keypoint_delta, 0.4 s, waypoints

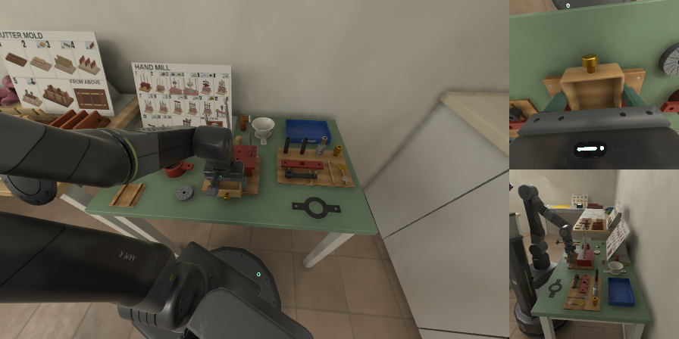R -88 485 335, 1 99 17, -100 0 8, 90. Base. Head -61 50. Camera 525, 0 77 64, 100 0 0

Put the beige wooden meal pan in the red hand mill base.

R503500533489500502509500500 B500500500
